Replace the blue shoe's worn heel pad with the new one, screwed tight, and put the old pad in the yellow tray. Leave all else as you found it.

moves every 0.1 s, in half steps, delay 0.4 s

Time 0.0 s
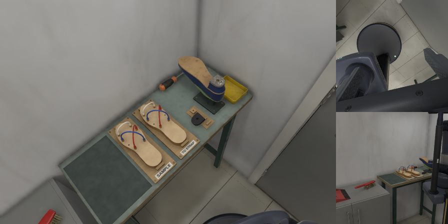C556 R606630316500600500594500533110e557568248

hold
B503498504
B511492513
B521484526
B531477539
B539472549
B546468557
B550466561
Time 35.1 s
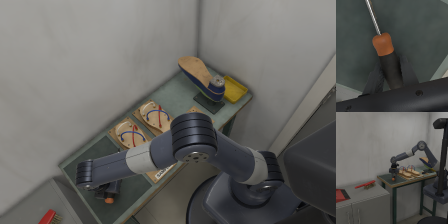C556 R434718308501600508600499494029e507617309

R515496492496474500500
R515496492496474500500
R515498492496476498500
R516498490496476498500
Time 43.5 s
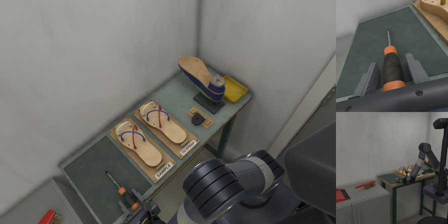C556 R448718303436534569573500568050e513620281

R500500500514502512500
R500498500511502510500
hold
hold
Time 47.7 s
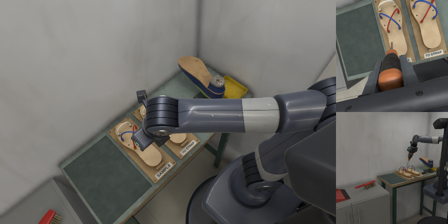C556 R477655333474593526572501569029e576599312

R549478550493500492500
R550478548493500492500
R548478547495502493500
R548476552495502493500
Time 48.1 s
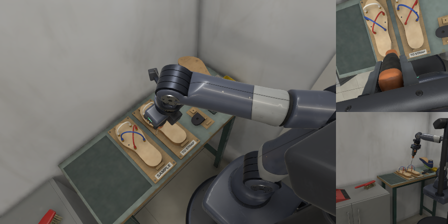C556 R487650344480596520572501569029e580599308

R549474554493500492500
R547474553493500492500
R547476553493500492500
R547480553493500492500
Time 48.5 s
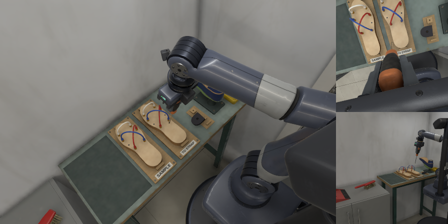C556 R498645355485598515573500569029e579599305

R546484555495500493500
R546488551496500495500
R547492549496500495500
R548496552496502494500
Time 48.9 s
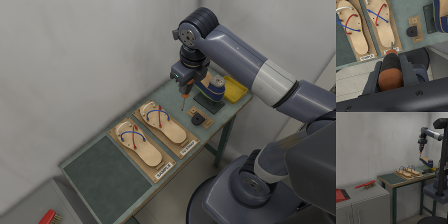C556 R508640366491599509572501569029e573599304

R549498554498502495500
R548500556497500496500
R543500556497500496500
R543502556497500496500
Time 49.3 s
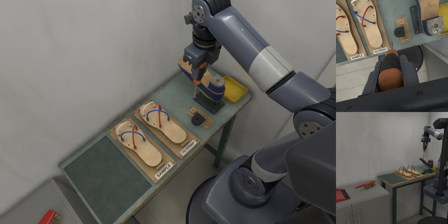C556 R518638378494600505573501569029e568598307

R546502555497500496500
R548504556497500496500
R547504558497500496500
R537502546
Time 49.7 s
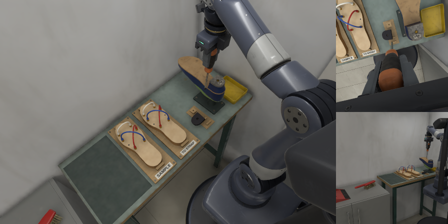C556 R528638390496600503572501569029e564598314

R527498530499500497500
R516498513
hold
hold
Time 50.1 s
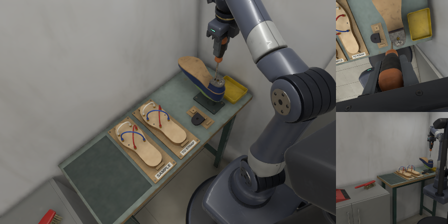C556 R537639402498600500573501569029e561598322

hold
hold
hold
R498500499
hold
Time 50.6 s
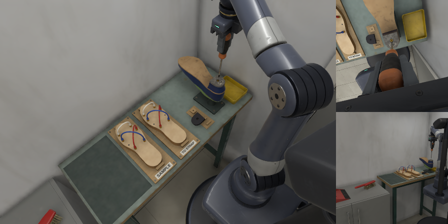C556 R539639404499600500572500569029e561599324

hold
R501498498
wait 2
R501502498
R503504499
R503504499
R503506499
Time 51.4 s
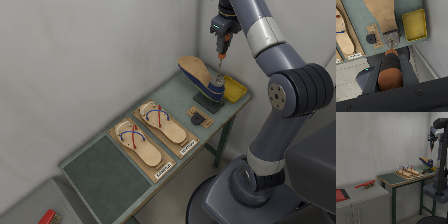C556 R539639403499600500572500569029e561599324

R503506499
R503506499
R501504498
R501502498
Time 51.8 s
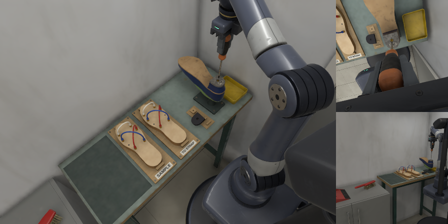C556 R539640403499600500572500569029e561598323

hold
R501500498
hold
hold
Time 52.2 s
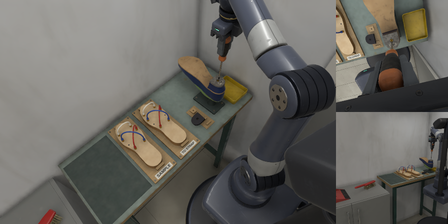C556 R539641403499600500572500569029e561598323

R499500502
R499502502
R499502502
hold
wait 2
